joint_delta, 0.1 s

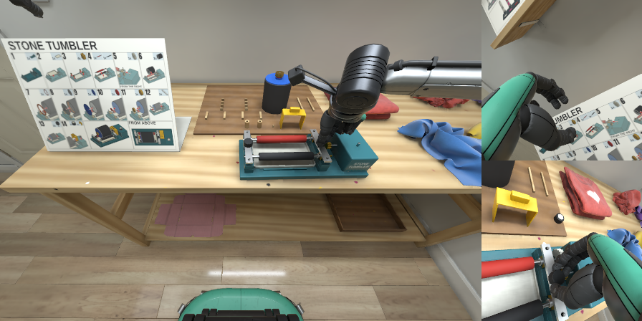R joints 131 55 -113 122 66 -90 104, 526 -222 81, 0 0 -100, 79 -62 0, 16, tips 13 28 124, 24 59 125, 5 58 125, -10 42 56, -22 42 51. L joints 145 76 -94 114 64 -73 49, 573 335 353, 48 9 -87, -86 -15 -49, 38, tips 15 -20 125, 24 -73 125, 6 -73 125, -10 -40 66, -21 -39 59. Torso joints 143. Base. Head 0 34. Camera 200 -1 374, 65 0 -76, 0 -100 0

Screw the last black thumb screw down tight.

R499474501482518471552485t506523492i498487495m500489494r500500500l500500500 L500500500498501501499499t500500500i500500500m500500500r500500500l500500500 B500500500
